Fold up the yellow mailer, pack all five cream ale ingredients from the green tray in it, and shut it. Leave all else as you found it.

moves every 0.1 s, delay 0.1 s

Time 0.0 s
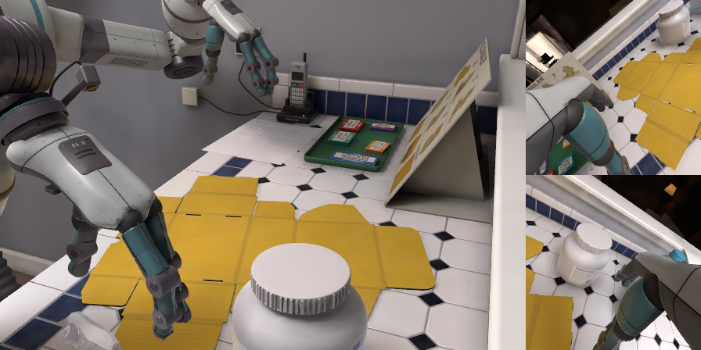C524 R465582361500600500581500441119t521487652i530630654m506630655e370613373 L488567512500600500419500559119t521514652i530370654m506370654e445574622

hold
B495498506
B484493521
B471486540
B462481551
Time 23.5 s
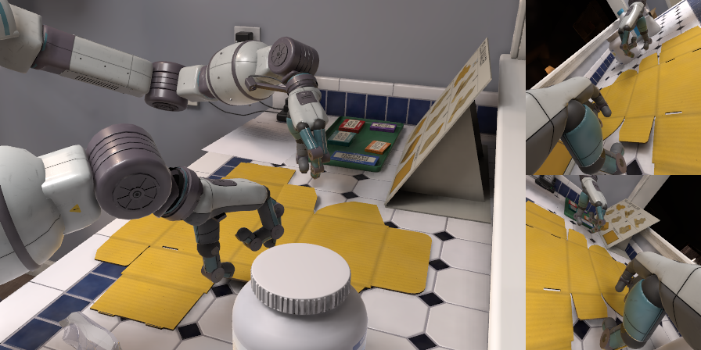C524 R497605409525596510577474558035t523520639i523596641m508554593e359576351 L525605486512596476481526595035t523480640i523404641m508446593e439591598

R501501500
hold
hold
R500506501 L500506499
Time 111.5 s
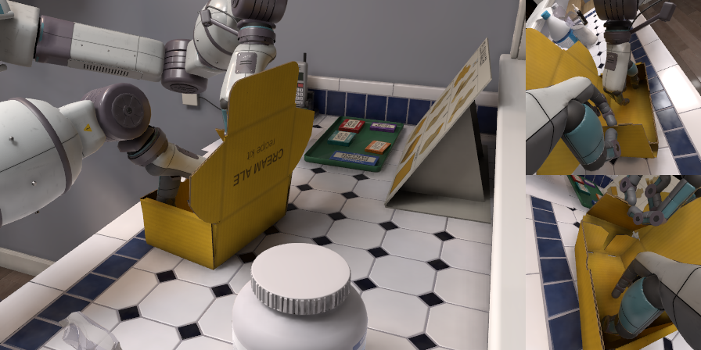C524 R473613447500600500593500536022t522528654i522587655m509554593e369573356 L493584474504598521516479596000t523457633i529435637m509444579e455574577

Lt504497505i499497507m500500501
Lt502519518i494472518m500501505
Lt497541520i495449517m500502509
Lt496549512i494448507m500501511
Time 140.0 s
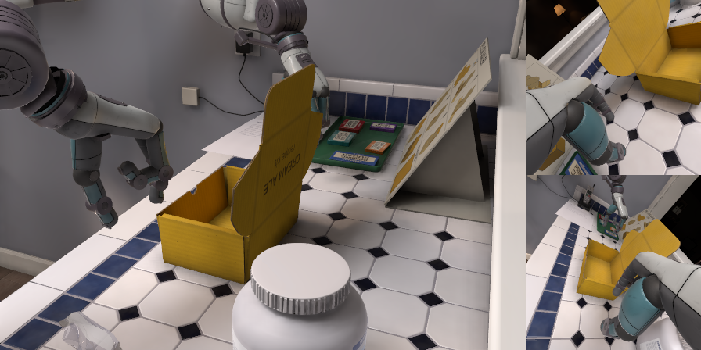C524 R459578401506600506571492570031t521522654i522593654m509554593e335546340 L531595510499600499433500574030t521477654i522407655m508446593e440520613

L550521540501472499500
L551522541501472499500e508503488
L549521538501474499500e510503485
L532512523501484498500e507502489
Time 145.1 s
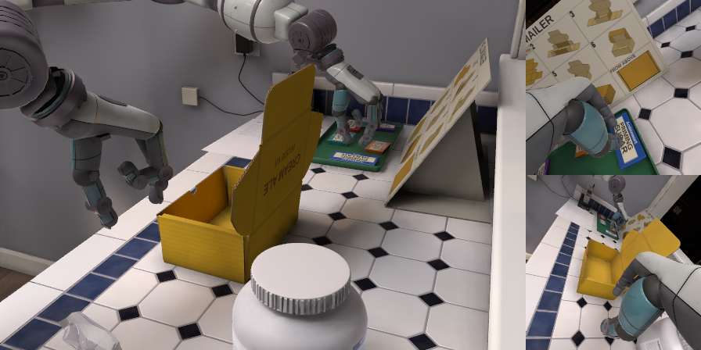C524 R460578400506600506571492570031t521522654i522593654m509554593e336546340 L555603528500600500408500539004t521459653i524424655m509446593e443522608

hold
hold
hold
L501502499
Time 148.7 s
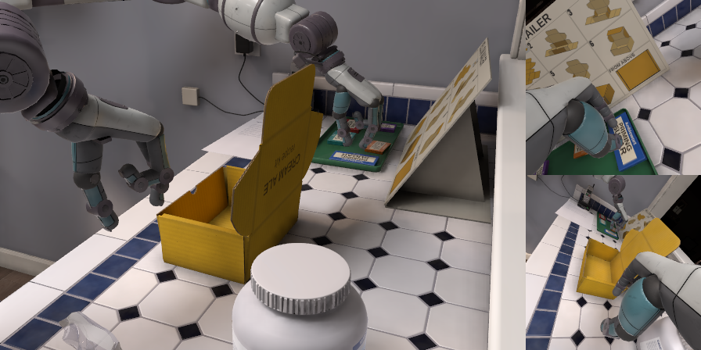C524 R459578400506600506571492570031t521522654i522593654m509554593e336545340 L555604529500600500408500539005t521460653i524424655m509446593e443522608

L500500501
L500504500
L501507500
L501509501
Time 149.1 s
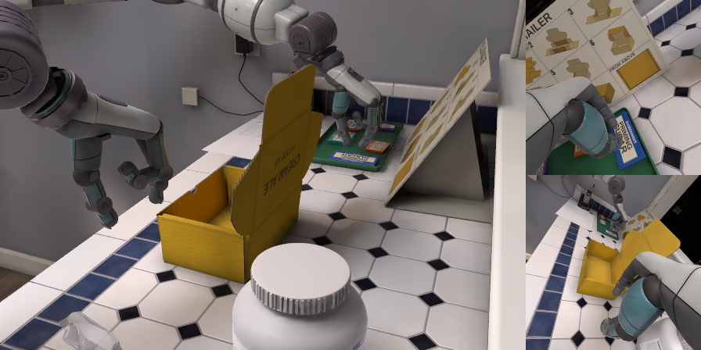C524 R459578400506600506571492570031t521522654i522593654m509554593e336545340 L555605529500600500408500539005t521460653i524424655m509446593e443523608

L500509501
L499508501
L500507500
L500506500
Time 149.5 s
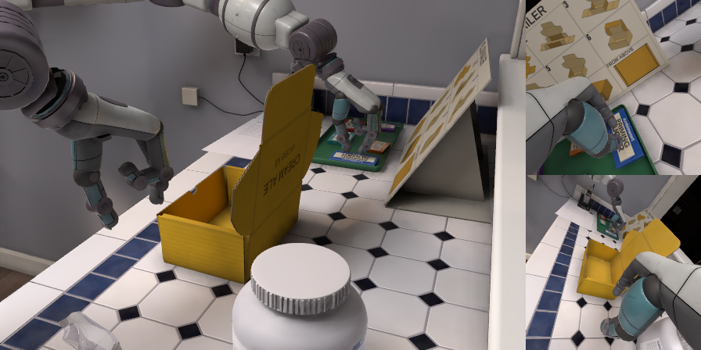C524 R459578401506600506571492570031t521522654i522593654m509554593e336545340 L555609529500600500408500539005t521460653i524424655m509446593e443524607

L499506500
L498504504
L497502509
L496502512
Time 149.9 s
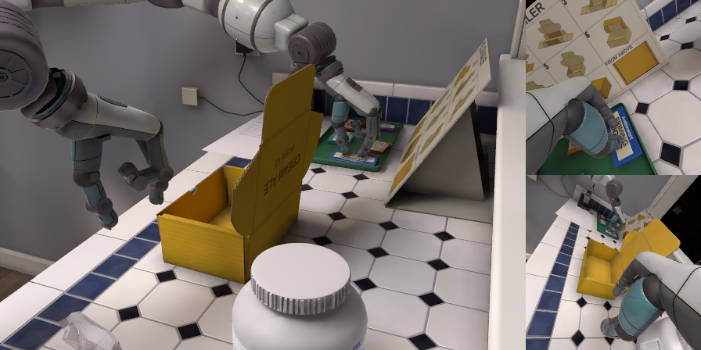C524 R459578400506600506571491570031t521522654i522593654m509554593e335545340 L554610531500600500408500539005t521460653i524424655m509446593e443525609

L495502512
L495502512
L496501511
L497495506e497495505
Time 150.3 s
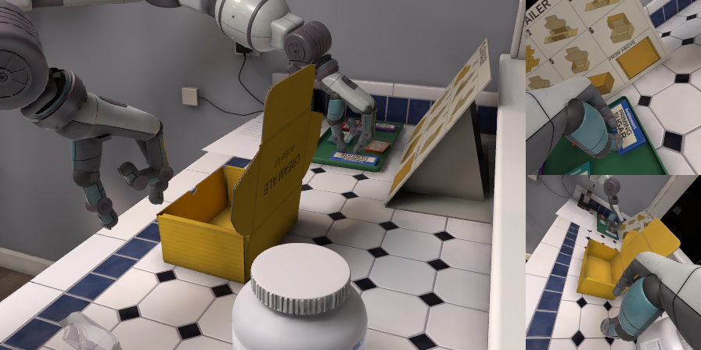C524 R459578401506600506571492570031t521522654i522593654m509554593e336545340 L552610536500600500408500539005t521460653i524424655m509446593e440525612

L499489503e498492503
L500484500
L500484500
L500491500
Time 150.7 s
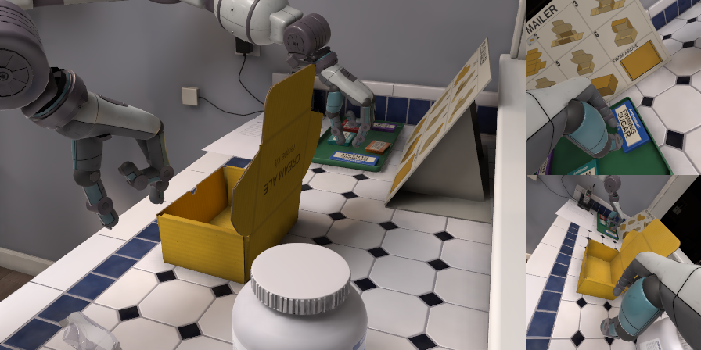C524 R459578400506600506571492570031t521522654i522593654m509554593e336546340 L552604536500600500408500539005t521460653i524424655m509446593e439522614

hold
hold
L505500486
L509500475
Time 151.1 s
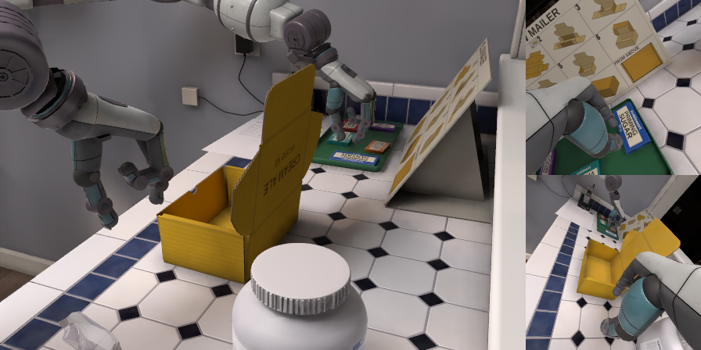C524 R459578401506600506571492570031t521522654i522593654m509554593e336546340 L553604532500600500408500539005t521460653i524424655m509446593e440522612

L508500479
L503501492
hold
hold
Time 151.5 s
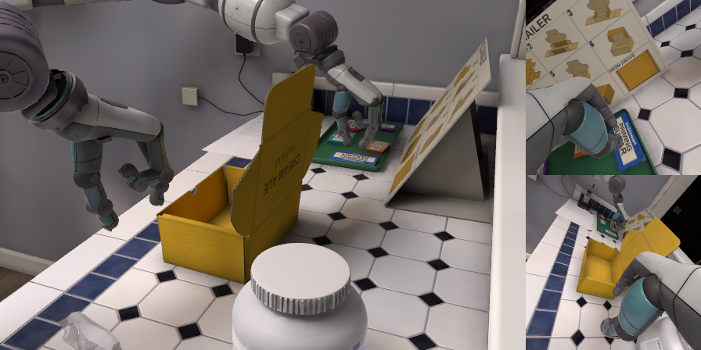C524 R459578400506600506571492570031t521522654i522593654m509554593e336546340 L554604529500600500408500539005t521460653i524424655m509446593e443522608

hold
hold
L501504499
L501508501
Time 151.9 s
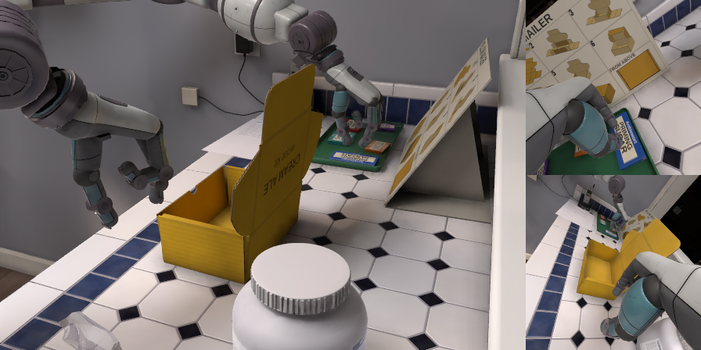C524 R459578400506600506571492570031t521522654i522593654m509554593e336546340 L555605529500600500408500539005t521460653i524424655m509446593e443522608

L500510502
L500509502
L500508501
L500507500
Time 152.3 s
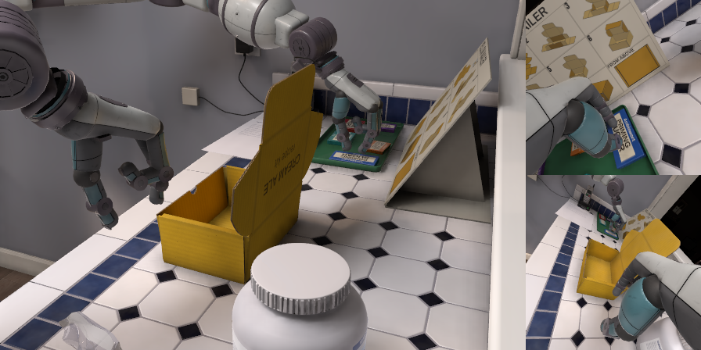C524 R459578401506600506571492570031t521522654i522593654m509554593e336546340 L555609530500600500408500539005t521460653i524424655m509446593e443524608

L500506500
L500505501
L498504505
L496502509
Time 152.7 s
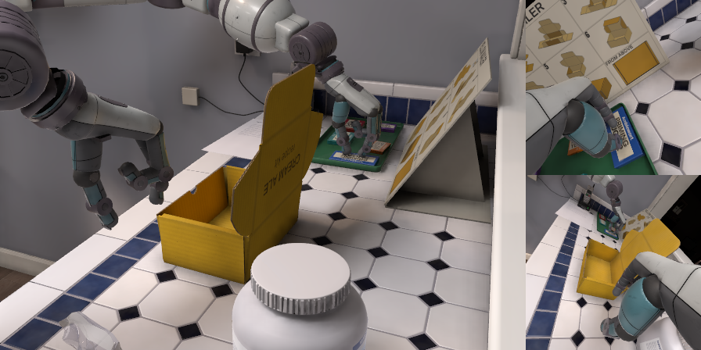C524 R459578400506600506571492570031t521522654i522593654m509554593e336546340 L554610530500600500408500539005t521460653i524424655m509446593e443525608

L495502511e496498507
L495502511e496498507
L496502511e494497508
L496501511
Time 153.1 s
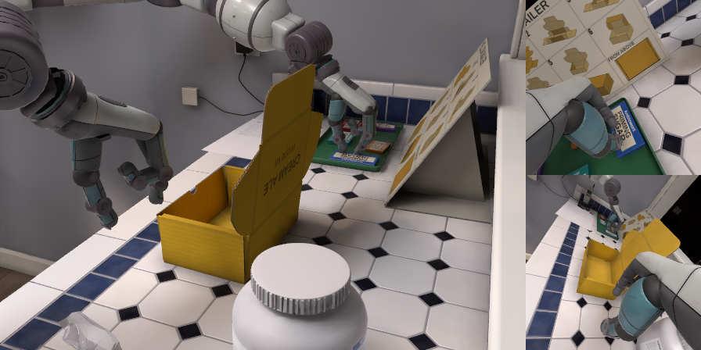C524 R459578400506600506571491570031t521522654i522593654m509554593e336546340 L552610535500600500408500539005t521460653i524424655m509446593e441524611

L497496507
L499489503
L500484501
L500484500
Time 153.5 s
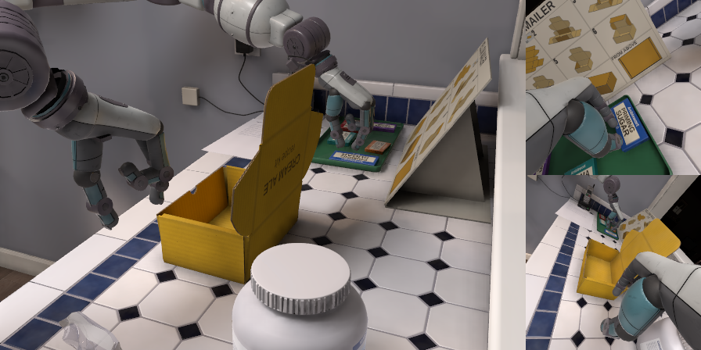C524 R459578401506600506571492570031t521522654i522593654m509554593e336546340 L552606536500600500408500539005t521460653i524424655m509446593e439523614

L500491500
hold
L500500500
hold
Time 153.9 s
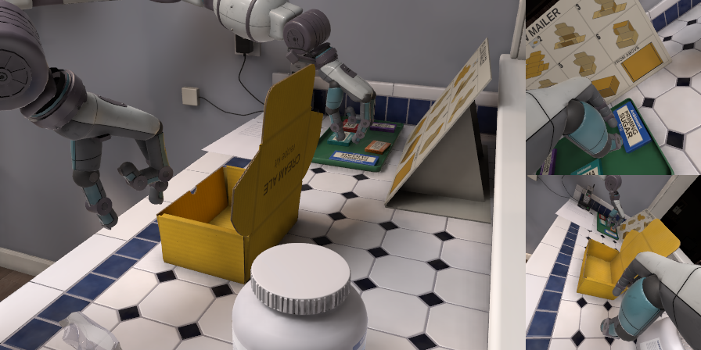C524 R459578400506600506571492570031t521522654i522593654m509554593e336546340 L552604536500600500408500539005t521460653i524424655m509446593e439522614

hold
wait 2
L500499500
hold
hold
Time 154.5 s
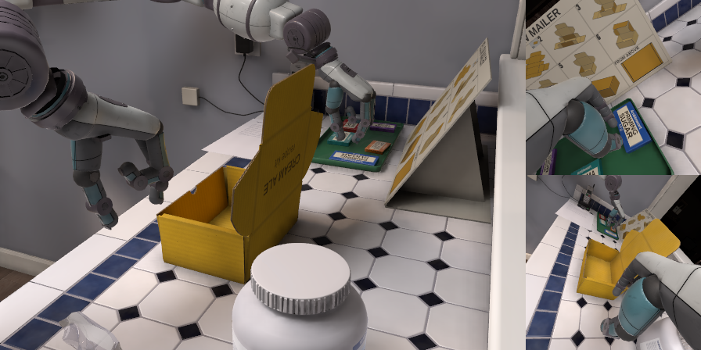C524 R459578401506600506571492570031t521522654i522593654m509554593e336546340 L552603536500600500408500539005t521460653i524424655m509446593e439522614

hold
L504500485
L508501472
L507501476
hold
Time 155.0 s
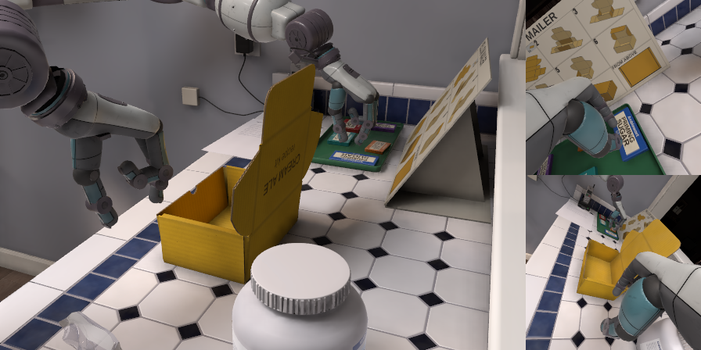C524 R459578401506600506571492570031t521522654i522593654m509554593e336545340 L554603529500600500408500539005t521460653i524424655m509446593e443522608

hold
hold
hold
hold
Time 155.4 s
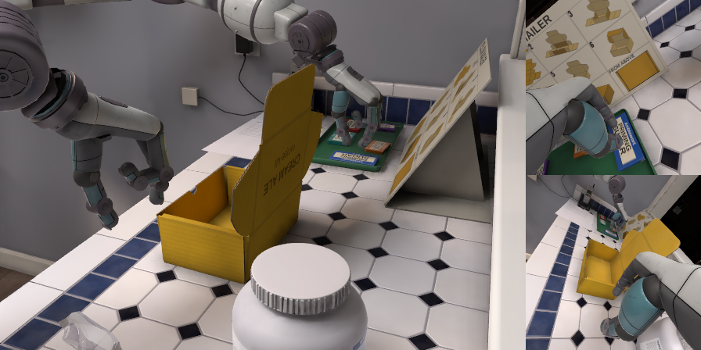C524 R459578401506600506571492570031t521522654i522593654m509554593e336545340 L554603529500600500408500539005t521460653i524424655m509446593e443522608

L501501499
L501501499
hold
hold
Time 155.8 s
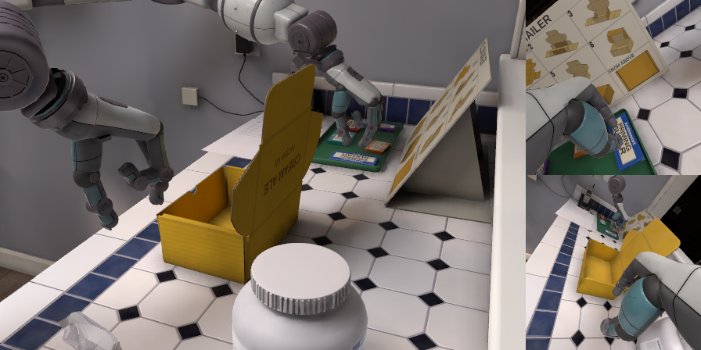C524 R459578400506600506571492570031t521522654i522593654m509554593e336546340 L554604528500600500408500539005t521460653i524424655m509446593e443522608

hold
hold
L501504501
L501508503
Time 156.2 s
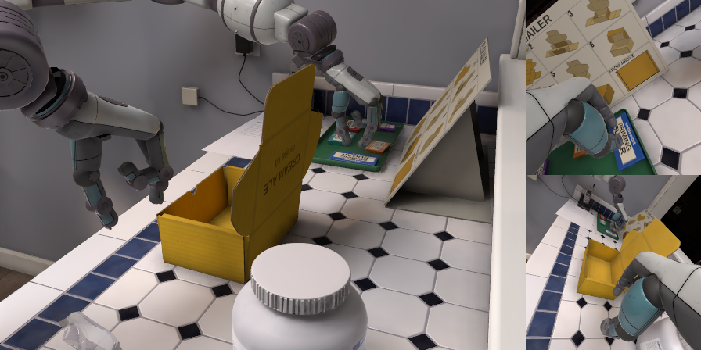C524 R459578400506600506571492570031t521522654i522593654m509554593e336545340 L554604528500600500408500539005t521460653i524424655m509446593e443523608

L501510504
L501509503e501500499
L501508502
L500506500
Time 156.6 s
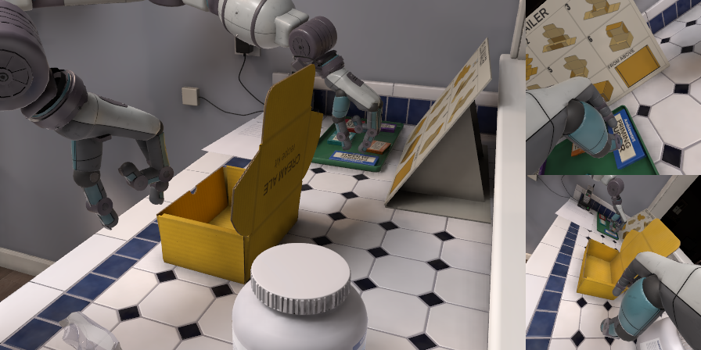C524 R459578401506600506571492570031t521522654i522593654m509554593e336546340 L555608530500600500408500539005t521460653i524424655m509446593e443523608

L500505500
L500506501
L498504504
L496502508
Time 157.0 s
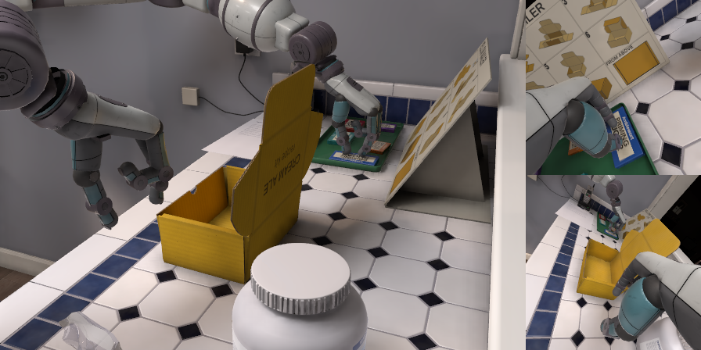C524 R459578400506600506571492570031t521522654i522593654m509554593e336546340 L555610530500600500408500539005t521460653i524424655m509446593e443524608

L496502511
L496502512
L496502512
L496501511
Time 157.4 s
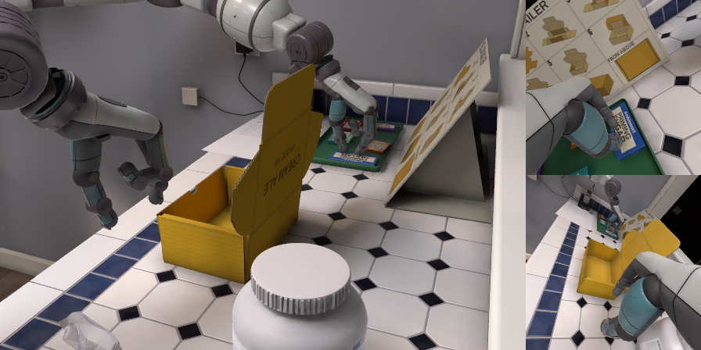C524 R459578400506600506571491570031t521522654i522593654m509554593e336546340 L553610534500600500408500539005t521460653i524424655m509446593e441524612

L497495507
L499489503
L500484501
L500485500
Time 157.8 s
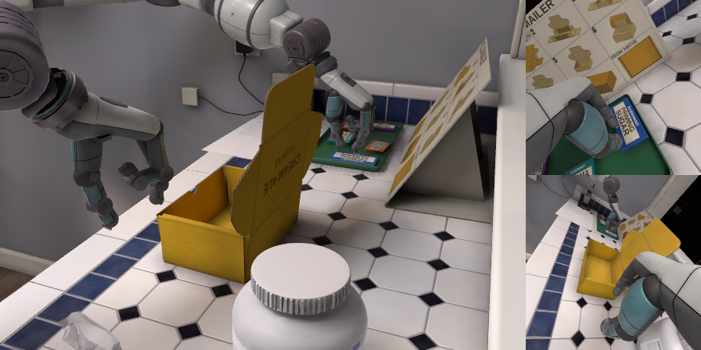C524 R459578401506600506571492570031t521522654i522593654m509554593e336546340 L552606536500600500408500539005t521460653i524424655m509446593e439523614

L500491500
L500497500
L500500500
hold
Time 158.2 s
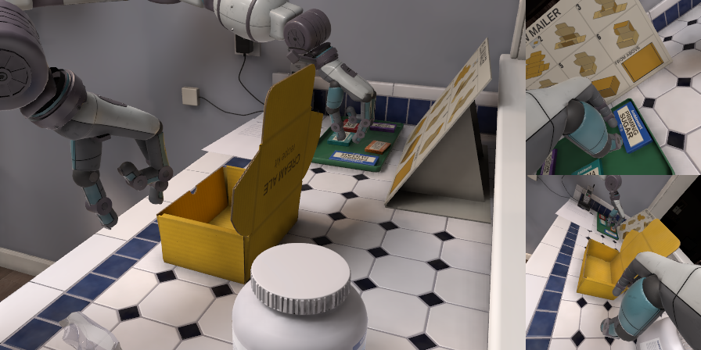C524 R459578400506600506571492570031t521522654i522593654m509554593e336546340 L552604536500600500408500539005t521460653i524424655m509446593e439523614

L501500497e502496497
L504500485
L508500474
L506501479
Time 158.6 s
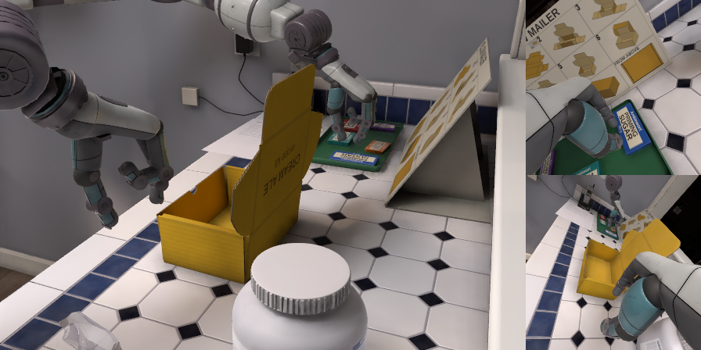C524 R459578401506600506571492570031t521522654i522593654m509554593e336546340 L554604531500600500408500539005t521460653i524424655m509446593e442522610

hold
hold
L499499501
hold
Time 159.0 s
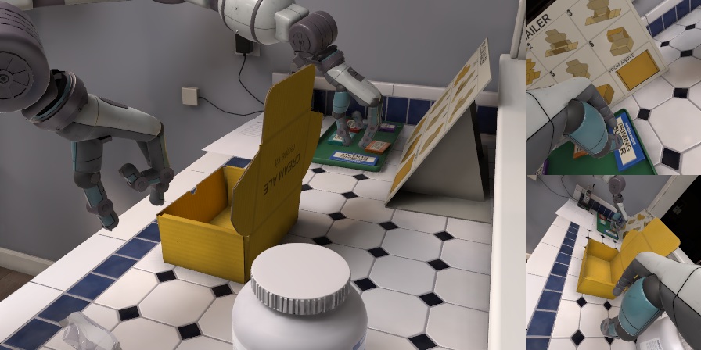C524 R459578400506600506571492570031t521522654i522593654m509554593e336546340 L554604529500600500408500539005t521460653i524424655m509446593e443522608

L500500499500501500500
L501503500
L501506501500500500500
L500509503
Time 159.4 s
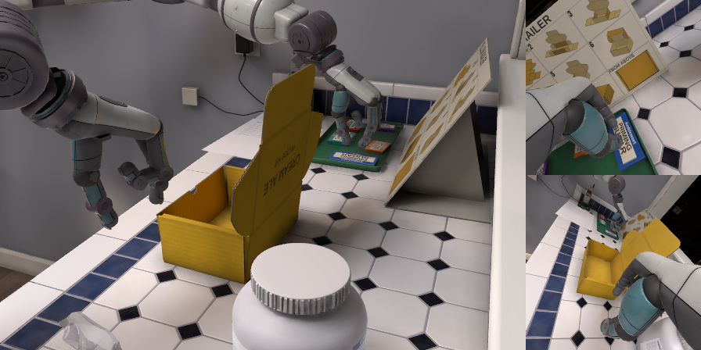C524 R459578400506600506571492570031t521522654i522593654m509554593e336546340 L554605529500600500408500539005t521460653i524424655m509446593e443523608

L499509503
L499509503
L500507501
L501506500
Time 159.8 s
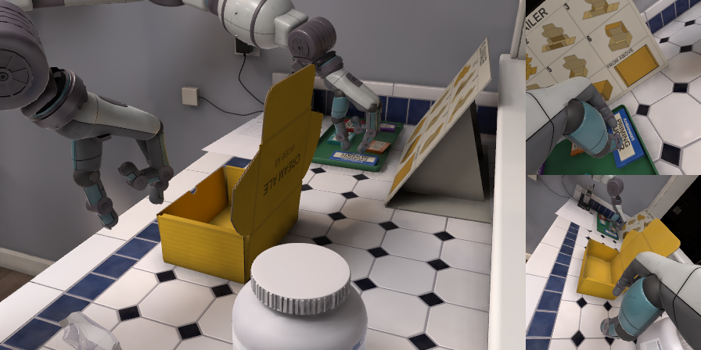C524 R459578401506600506571492570031t521522654i522593654m509554593e336546340 L554608530500600500408500539005t521460653i524424655m509446593e443524608

L500506499
L499505502
L497502506
L496502510
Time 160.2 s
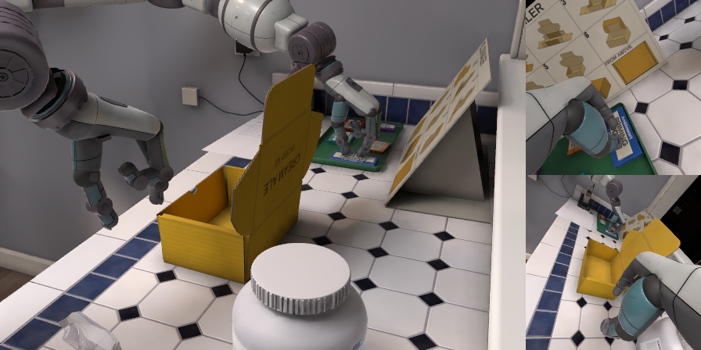C524 R459578400506600506571492570031t521522654i522593654m509554593e336546340 L554610530500600500408500539005t521460653i524424655m509446593e443525609

L496502511
L496502511e495497507
L495502511
L496498509
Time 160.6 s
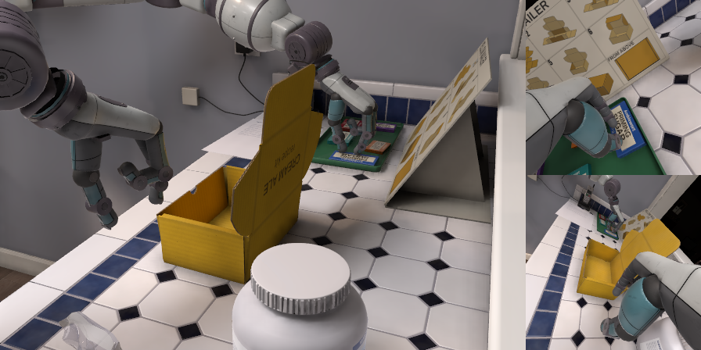C524 R459578400506600506571491570031t521522654i522593654m509554593e336545340 L552610535500600500408500539005t521460653i524424655m509446593e440524612

L499492505
L501486502
L501483500
L500487500
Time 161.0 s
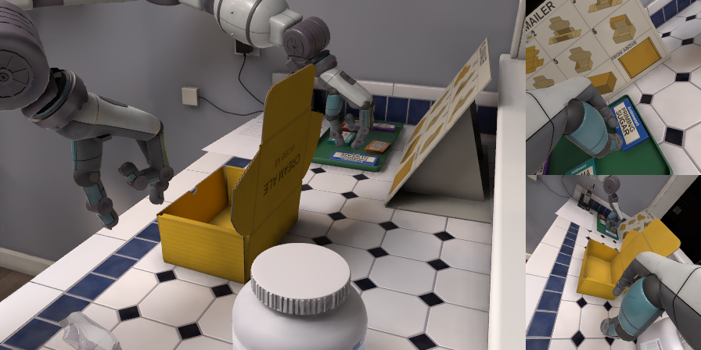C524 R459578401506600506571492570031t521522654i522593654m509554593e336546340 L552606536500600500408500539005t521460653i524424655m509446593e439523614

hold
hold
hold
L500500499
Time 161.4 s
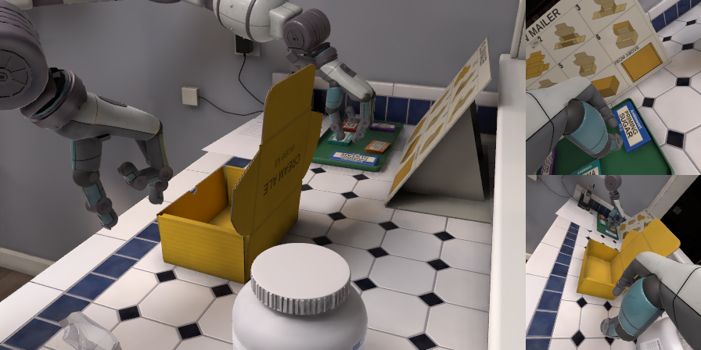C524 R459578400506600506571492570031t521522654i522593654m509554593e336546340 L552604536500600500408500539005t521460653i524424655m509446593e439522614

L502499492
L507499479
L508500476
L505501486
